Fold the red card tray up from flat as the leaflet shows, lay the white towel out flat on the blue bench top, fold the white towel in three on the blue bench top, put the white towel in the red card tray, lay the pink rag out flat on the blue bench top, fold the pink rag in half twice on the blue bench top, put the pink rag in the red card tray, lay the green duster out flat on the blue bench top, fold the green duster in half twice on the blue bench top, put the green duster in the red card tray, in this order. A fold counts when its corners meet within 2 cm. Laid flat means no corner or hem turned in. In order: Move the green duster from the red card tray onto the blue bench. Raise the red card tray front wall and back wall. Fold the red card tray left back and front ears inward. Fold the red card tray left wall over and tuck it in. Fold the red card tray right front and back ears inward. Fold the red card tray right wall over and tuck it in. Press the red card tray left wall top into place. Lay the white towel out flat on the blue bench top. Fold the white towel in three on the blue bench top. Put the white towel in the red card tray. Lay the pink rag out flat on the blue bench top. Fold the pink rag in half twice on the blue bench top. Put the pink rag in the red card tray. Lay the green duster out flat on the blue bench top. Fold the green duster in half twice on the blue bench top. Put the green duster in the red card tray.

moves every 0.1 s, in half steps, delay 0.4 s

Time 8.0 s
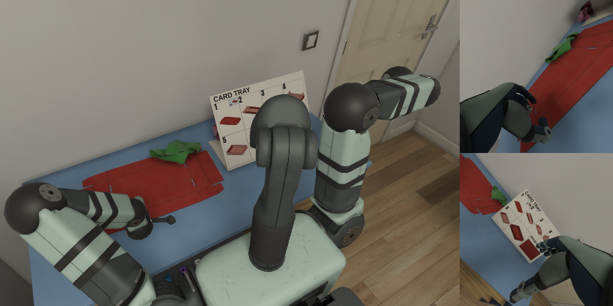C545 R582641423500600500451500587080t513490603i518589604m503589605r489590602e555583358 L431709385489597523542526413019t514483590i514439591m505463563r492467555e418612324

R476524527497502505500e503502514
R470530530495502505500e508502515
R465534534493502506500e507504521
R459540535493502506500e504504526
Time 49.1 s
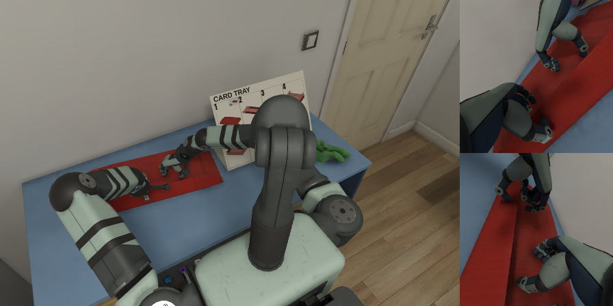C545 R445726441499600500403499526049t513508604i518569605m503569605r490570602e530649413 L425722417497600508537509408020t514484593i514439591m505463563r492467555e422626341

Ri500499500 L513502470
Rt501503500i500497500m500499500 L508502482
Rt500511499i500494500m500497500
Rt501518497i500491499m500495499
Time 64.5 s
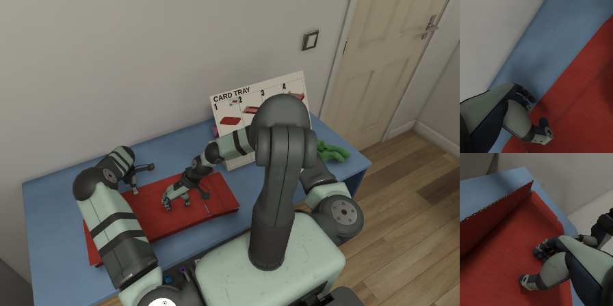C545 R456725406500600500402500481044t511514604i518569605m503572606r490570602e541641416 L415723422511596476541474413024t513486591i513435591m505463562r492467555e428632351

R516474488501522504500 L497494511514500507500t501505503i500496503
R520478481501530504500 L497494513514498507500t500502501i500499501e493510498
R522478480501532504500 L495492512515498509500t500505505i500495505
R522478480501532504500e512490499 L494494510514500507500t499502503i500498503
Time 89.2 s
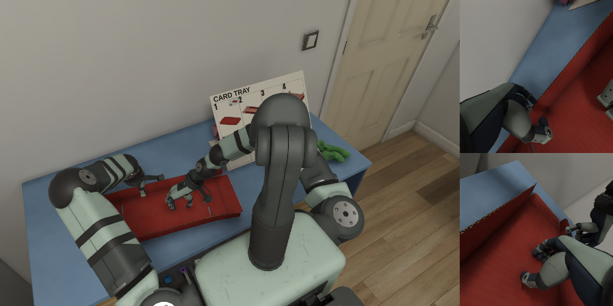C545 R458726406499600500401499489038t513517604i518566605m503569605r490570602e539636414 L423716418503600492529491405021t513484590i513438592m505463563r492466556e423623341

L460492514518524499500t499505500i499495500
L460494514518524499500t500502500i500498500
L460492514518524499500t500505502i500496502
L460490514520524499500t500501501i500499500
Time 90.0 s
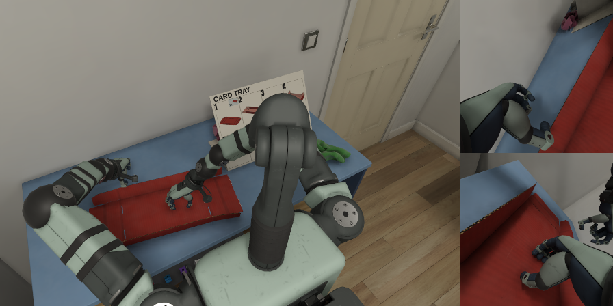C545 R458726406499600500401499489038t513517604i518566605m503569605r490570602e539636414 L408708425502599514501514401032t513491591i513430592m505463563r492466556e413628332

L457492517518524499500t500504504i501497504
L462492514518522499500t500505506i500495506
L479496507512514499500t500508508i500492509
Lt502508506i500490505
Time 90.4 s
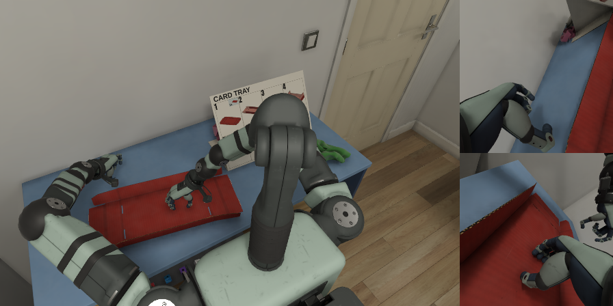C545 R458726406499600500401499489038t513517604i518566605m503569605r490570602e539636414 L399706429507596527483528405038t513495595i512426597m505463563r492466556e409638332

Lt500509501i500491501
L504498499
Lt499504499
hold
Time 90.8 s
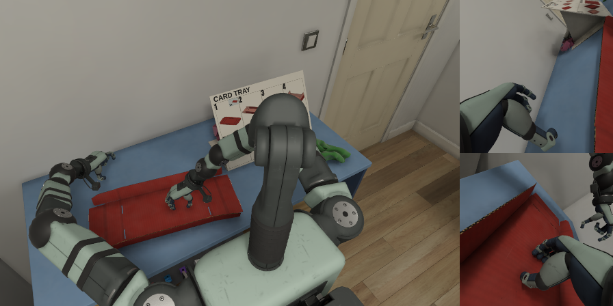C545 R458726406500600500401500489038t513516604i518566605m503568605r490570602e539636414 L392705431512593536471538412050t513503604i512418604m505463563r492466556e408648334

L502502500
L502514493
L501528487
L497534486
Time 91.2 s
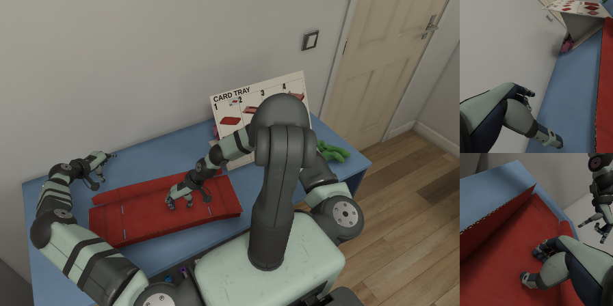C545 R458726406500600500401499489038t513516604i518566605m503569605r490570602e539636414 L392705431512593536471538412060t513510603i512411604m505463563r492466556e408648333

L497534488
L501530487
L503526481
L507510469500502500500
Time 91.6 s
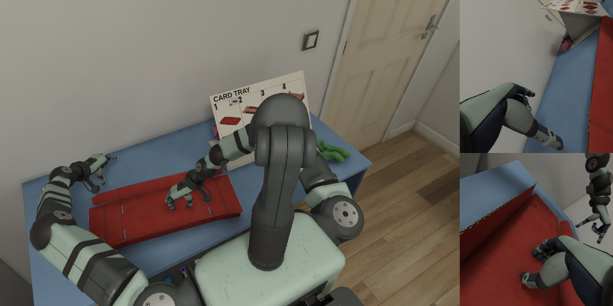C545 R458726406499600500401499489038t513516604i518566605m503569605r490570602e539636414 L391709430512593536471538412061t513510603i512411604m505463563r492466556e407650333

L515494459500506500500
L524486457500508500500
L531484459498508500500e487470464
L537484466498506500500t500501500
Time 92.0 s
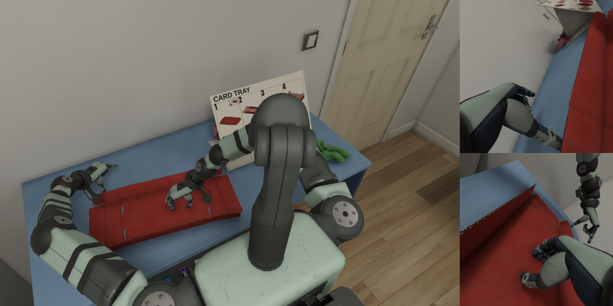C545 R458726406499600500401499489038t513516604i518566605m503569605r490570602e539636414 L391716426512593536471538412061t513510603i512411604m505463563r492466556e406651330

L545486472500506500500
L551488483500508500500
L554490495500508500500
L555494505500508500500
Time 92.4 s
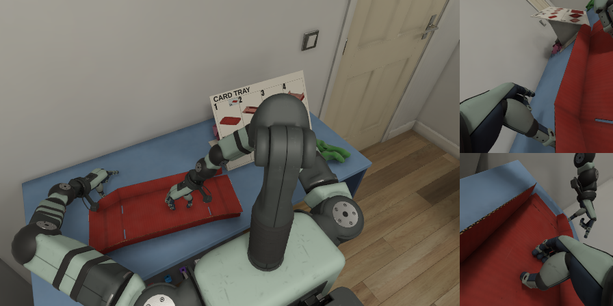C545 R458726406499600500401499489038t513516604i518566605m503569605r490570602e540636414 L396713417513593535467537414060t513510603i512411604m505463563r492466556e403644322

L550498512498506500500t501500500
L546502517498506500500
L542504518500508500500
L533504518500508500500
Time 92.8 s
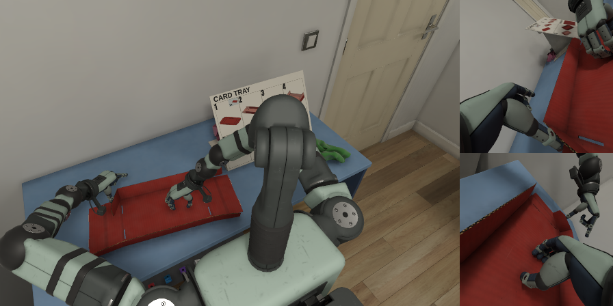C545 R458726406499600500401499489038t513516604i518566605m503569605r490570602e540636414 L407711414515593535462538416061t512511603i512411604m505463563r492466556e403639320

L525502516500506500500
L518502514500506500500t500499500
L513504509500506500500
hold
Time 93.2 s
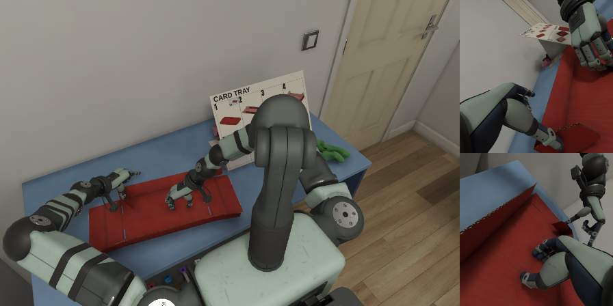C545 R458726406499600500401499489038t513516604i518566605m503569605r490570602e539636414 L416711418517593533457537418062t513511603i512411604m505463563r492466556e405638325

hold
hold
hold
L502498501
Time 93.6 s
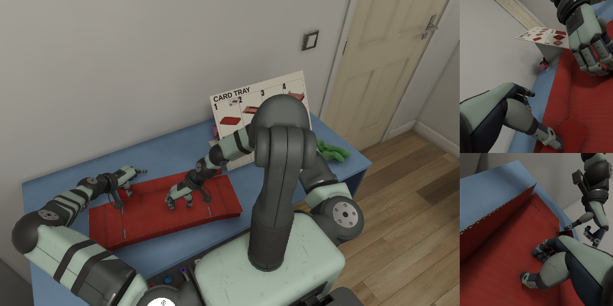C545 R458726406499600500401499489038t513516604i518566605m503569605r490570602e539636414 L419712420518593532454537420062t513511603i512411604m505463563r492466556e406639328

L501500504
L500500502
hold
hold
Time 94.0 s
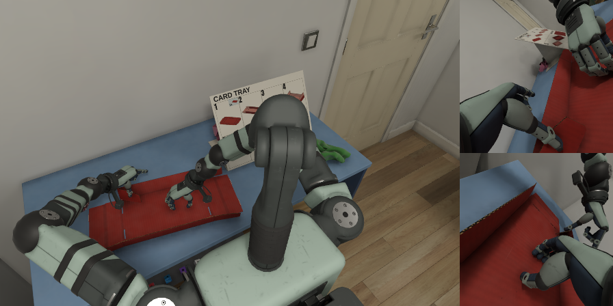C545 R458726406499600500401499489038t513516604i518566605m503569605r490570602e540636414 L419712420518593532454537420061t513511603i512411604m505463563r492466556e406639328

hold
L488494484
L471490468
L458490465
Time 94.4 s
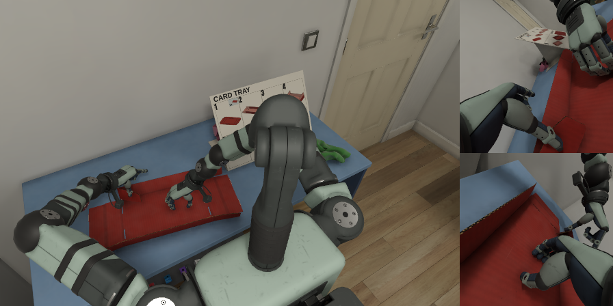C545 R458726406500600500401499489038t513516604i518566605m503569605r490570602e539636414 L419712420518593532454537420061t513511603i512411604m505463563r492466556e406640328

L449492469
L449482484
L454472489
L464472464
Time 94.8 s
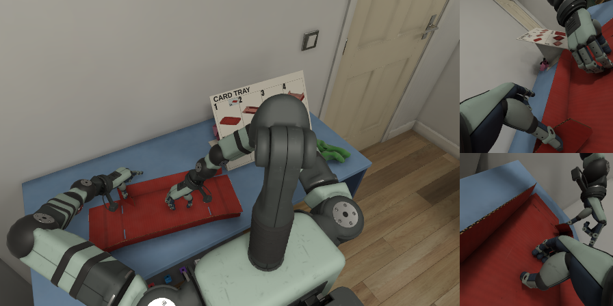C545 R458726406500600500401500489038t513516604i518566605m503569605r490570602e539636414 L413711415518593532454537420061t513511603i512411604m505463563r492466556e404639323

L471476433
L475478418
L480482419
L504490425
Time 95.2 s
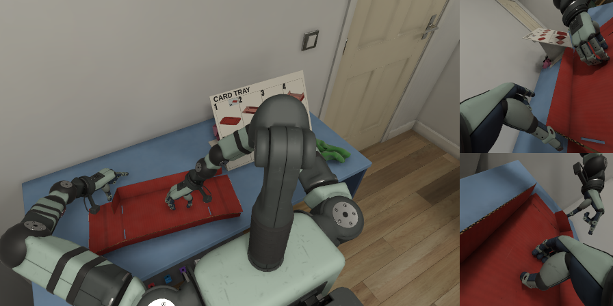C545 R458726406499600500401499489039t513516604i518566605m503569605r490570602e540636414 L403706410518593532454537420061t513511603i512411604m505463563r492466556e403638318

L530498429e499484432
L541502432
L543504434
L542504436
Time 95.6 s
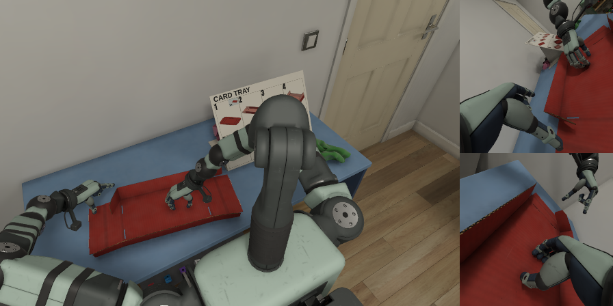C545 R458726406500600500401500489039t513516604i517566605m503569605r490570602e540636414 L399703392518593533454537420061t513511603i512411604m505463563r492466556e401632302

L539504434
L539504433
L540506438
L528504462e509488479
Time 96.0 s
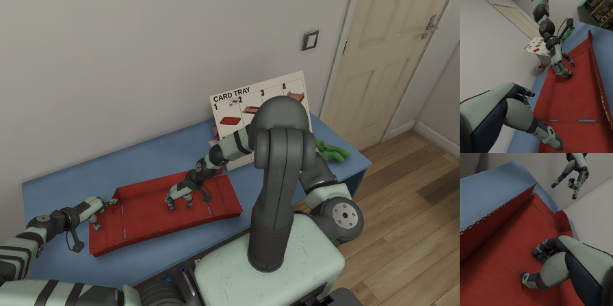C545 R458726406499600500401499489039t513516604i517567605m503569605r490570602e540636414 L408704378518593533454537420061t513511603i512411604m505463563r492466556e402629287

hold
hold
hold
L500514498
